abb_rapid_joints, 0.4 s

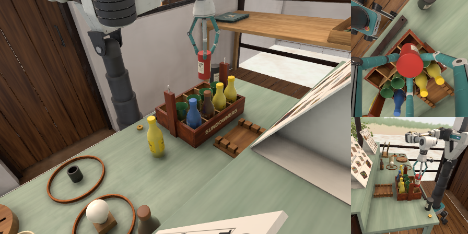R joints 79 18 -83 111 81 -97 96, 484 60 242, 0 0 -100, 100 -9 0, 49, tips 0 -29 198, 26 16 199, -28 17 199. Torso joints 494. Base. Camera 820 -732 566, -44 67 -60, 87 48 -9
MoveAbsJ [79.2,18.3,-83.1,110.8,81.4,-97.1,96.3], vmax, fine, tool0;
g_MoveTo 49.0;
Set_thumb [0.0,-29.5,198.1];
Set_index [25.7,16.0,199.0];
Set_middle [-28.1,17.1,199.0];
Set_torso [493.9];
Set_base [0.0,0.0,0.0];

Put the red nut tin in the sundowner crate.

MoveAbsJ [75.9,17.9,-85.8,110.0,77.0,-94.4,95.9], vmax, fine, tool0;
g_MoveTo 34.1;
Set_thumb [0.0,-4.6,191.1];
Set_index [-10.2,-3.0,184.9];
Set_middle [8.7,-3.2,185.0];
Set_torso [495.2];
Set_base [0.0,-0.2,0.0];
